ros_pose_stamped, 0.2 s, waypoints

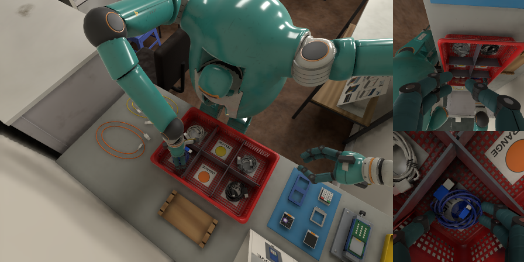R 374 -12 849, 1 1 -100, 70 71 1, 70, tips 0 -45 145, 12 43 146, -12 40 146. L 231 368 1041, 1 -64 -77, 100 0 1, 19, tips 0 19 145, 12 -18 146, -12 -18 146. Base. Camera 558 209 1620, -37 -26 -89, -56 83 -1
right_pose: {position: {x: 0.3738, y: -0.0124, z: 0.8488}, orientation: {x: 0.378, y: 0.926, z: 0.004, w: 0.002}}
right_gripper: {position: 0.0697}
right_thumb: {thumb_x: 0.0000, thumb_y: -0.0454, thumb_z: 0.1452}
right_index: {index_x: 0.0115, index_y: 0.0430, index_z: 0.1464}
right_middle: {middle_x: -0.0115, middle_y: 0.0398, middle_z: 0.1462}
left_pose: {position: {x: 0.2307, y: 0.3678, z: 1.0412}, orientation: {x: 0.664, y: 0.665, z: -0.238, w: 0.244}}
left_gripper: {position: 0.0194}
left_thumb: {thumb_x: 0.0000, thumb_y: 0.0189, thumb_z: 0.1452}
left_index: {index_x: 0.0115, index_y: -0.0176, index_z: 0.1464}
left_middle: {middle_x: -0.0115, middle_y: -0.0176, middle_z: 0.1460}
base: {forward: 0.0000, left: 0.0000, turn_left: 0.000}

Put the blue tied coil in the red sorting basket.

right_pose: {position: {x: 0.3739, y: -0.0124, z: 0.8398}, orientation: {x: 0.379, y: 0.925, z: 0.005, w: 0.005}}
right_gripper: {position: 0.0549}
right_thumb: {thumb_x: 0.0000, thumb_y: -0.0364, thumb_z: 0.1446}
right_index: {index_x: 0.0115, index_y: 0.0346, index_z: 0.1458}
right_middle: {middle_x: -0.0115, middle_y: 0.0342, middle_z: 0.1456}
left_pose: {position: {x: 0.2306, y: 0.3679, z: 1.0405}, orientation: {x: 0.664, y: 0.665, z: -0.238, w: 0.244}}
left_gripper: {position: 0.0192}
left_thumb: {thumb_x: 0.0000, thumb_y: 0.0185, thumb_z: 0.1447}
left_index: {index_x: 0.0115, index_y: -0.0177, index_z: 0.1463}
left_middle: {middle_x: -0.0115, middle_y: -0.0177, middle_z: 0.1460}
base: {forward: -0.0001, left: 0.0000, turn_left: 0.000}
